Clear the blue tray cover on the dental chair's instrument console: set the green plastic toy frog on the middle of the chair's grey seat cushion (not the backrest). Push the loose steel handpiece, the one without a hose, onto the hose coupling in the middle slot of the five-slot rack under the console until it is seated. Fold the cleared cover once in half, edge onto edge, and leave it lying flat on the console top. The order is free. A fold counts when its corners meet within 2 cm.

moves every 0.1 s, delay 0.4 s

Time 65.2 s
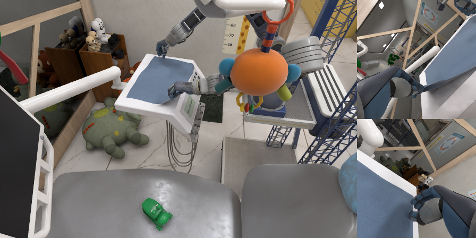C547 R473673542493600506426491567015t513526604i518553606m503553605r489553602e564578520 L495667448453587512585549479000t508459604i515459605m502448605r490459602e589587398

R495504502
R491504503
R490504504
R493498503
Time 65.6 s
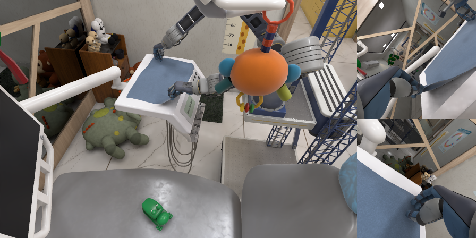C547 R471678542495600504426494567015t512526604i518553606m503553605r489553602e559583523 L495667448453587512585549479000t508459604i515459605m502448605r490459602e589587398

R497489502t503501500
R511483498501500501500t502501500
R531486492501500502500t501500500
R545492489502500502500t499500500e529475479
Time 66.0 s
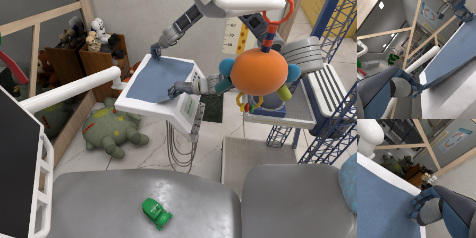C547 R467678544495600504426494567016t511525604i518553606m503553605r489553602e556585525 L495667448453587512585549479000t508459604i515459605m502448605r490459602e589587398

R549495489e531477479
R548495488501500501500
R548495488501500501500
R549495489501500501500
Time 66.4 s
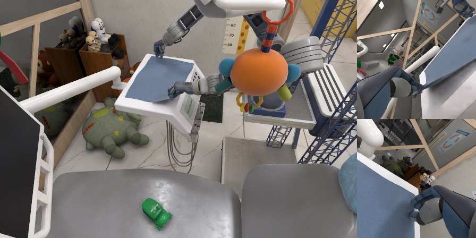C547 R475673542494600505426492567015t513526604i518553606m503553605r489553602e561580524 L495667448453587512585549479000t508459604i515459605m502448605r490459602e589587398

R549495489502500501500
R548495489502500501500
R548495488501500501500
R537496491
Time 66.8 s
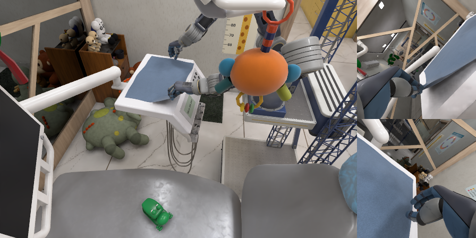C547 R495671537492599507426489566015t512526604i518553606m503553605r489553602e576571516 L495667448453587512585549479000t508459604i515459605m502448605r490459602e589587398

R518498496
R505499500500501500500
hold
R501499500500500500500
